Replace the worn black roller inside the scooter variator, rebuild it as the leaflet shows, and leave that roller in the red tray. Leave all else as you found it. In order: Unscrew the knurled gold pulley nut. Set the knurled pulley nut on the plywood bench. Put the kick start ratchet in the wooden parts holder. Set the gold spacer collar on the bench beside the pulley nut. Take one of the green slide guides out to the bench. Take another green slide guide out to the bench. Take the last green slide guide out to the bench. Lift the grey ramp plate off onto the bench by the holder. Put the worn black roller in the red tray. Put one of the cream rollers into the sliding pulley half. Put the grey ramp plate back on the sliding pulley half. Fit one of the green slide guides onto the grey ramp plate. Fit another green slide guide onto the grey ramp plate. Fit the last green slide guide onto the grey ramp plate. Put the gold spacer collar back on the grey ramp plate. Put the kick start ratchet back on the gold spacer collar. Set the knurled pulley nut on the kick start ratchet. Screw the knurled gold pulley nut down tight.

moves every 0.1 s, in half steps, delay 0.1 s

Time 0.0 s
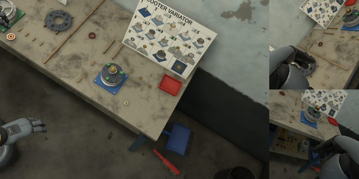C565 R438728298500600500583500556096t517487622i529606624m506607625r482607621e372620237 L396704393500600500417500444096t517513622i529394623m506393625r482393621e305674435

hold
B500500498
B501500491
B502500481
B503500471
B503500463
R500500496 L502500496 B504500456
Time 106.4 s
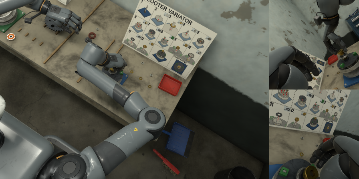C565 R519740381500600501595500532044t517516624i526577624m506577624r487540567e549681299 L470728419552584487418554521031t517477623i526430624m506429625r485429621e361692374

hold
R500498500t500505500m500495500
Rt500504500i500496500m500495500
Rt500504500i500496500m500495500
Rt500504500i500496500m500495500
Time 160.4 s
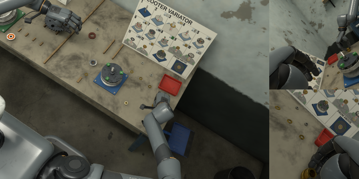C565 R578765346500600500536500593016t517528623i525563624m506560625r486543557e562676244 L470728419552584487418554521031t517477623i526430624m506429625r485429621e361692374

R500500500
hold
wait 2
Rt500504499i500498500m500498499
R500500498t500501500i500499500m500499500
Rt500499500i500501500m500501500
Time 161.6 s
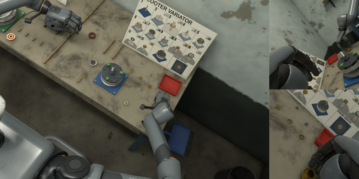C565 R578765346500600500536500593022t517526623i525566624m506562625r486543557e562676243 L470728419552584487418554521031t517477623i526430624m506429625r485429621e361692374

Rt500495500i501507500m500510499r500497507
Rt500498500r500498506
Rr500499504
hold
Rr500500502
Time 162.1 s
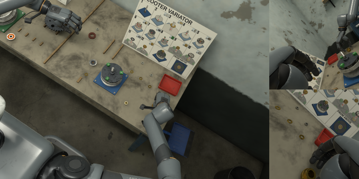C565 R578765346500600500536500593039t517519623i526575624m506575624r487540565e562676243 L470728419552584487418554521031t517477623i526430624m506429625r485429621e361692374

hold
hold
R500492500
R500484500
R498474502
R494468504
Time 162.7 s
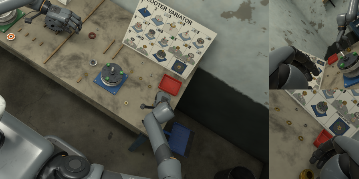C565 R578763346500600500536500593039t517519624i526575624m506575624r487540567e562675243 L470728419552584487418554521031t517477623i526430624m506429625r485429621e361692374

R485464509
R479464514
R474466520
R470468524
R472470522
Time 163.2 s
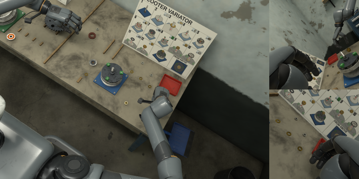C565 R573754349500600500536500593039t517519624i526575624m506575624r487540567e562671243 L470728419552584487418554521031t517477623i526430624m506429625r485429621e361692374

R476474518
R483480513
R487486509
R494492506
hold
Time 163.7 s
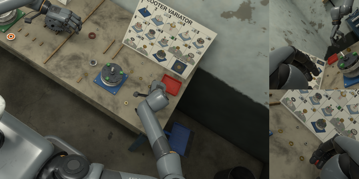C565 R568748353500600500536500593039t517519624i526575624m506575624r487540567e562670245 L470728419552584487418554521031t517477623i526430624m506429625r485429621e361692374

R500500500
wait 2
Rt500496501i500505502m500496498
Rt500487501i501514502m500481487
Rt500477500i502522501m500473472
Rt500474498i502524498m500475458
Rt501480497i502517497
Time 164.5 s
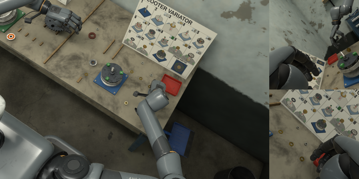C565 R568748353500600500536500593049t517507625i527589627m506557611r487540567e562670245 L470728419552584487418554521031t517477623i526430624m506429625r485429621e361692374

Rm500496480
Rt500496499m500499492
Rm500500496
Rt500507502i500499501
R494498506t500511502i499493502
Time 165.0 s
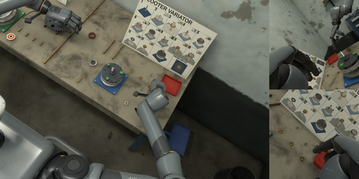C565 R568748353500600500536500593071t517487622i529605624m506544576r487540567e562670245 L470728419552584487418554521031t517477623i526430624m506429625r485429621e361692374

R483496511i499489501
R472492520500498500500t500510499i499486499
R464490527500496500500t500510495i499489497
R453488536500494500500t500511490i499490491
R446488542500494500500t500512485i499488485e503508540
